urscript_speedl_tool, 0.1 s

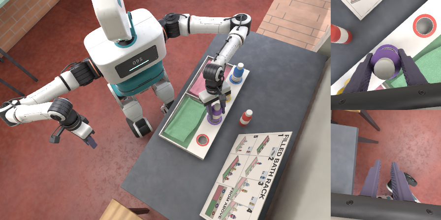R -411 859 249, 0 98 -18, -86 10 51, 22. L 139 958 405, 14 96 -26, -90 1 -44, 53. Base. Camera 1063, -10 91 41, 99 11 0

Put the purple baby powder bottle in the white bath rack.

speedl(in_tool([0.000, 0.000, 0.000, 0.00, 0.00, 0.00]), a=5) # right
rq_move(210) # right
speedl(in_tool([-0.004, 0.005, 0.011, 0.00, 0.00, 0.00]), a=5) # left
rq_move(169) # left
set_base([0.000, 0.000, 0.00])
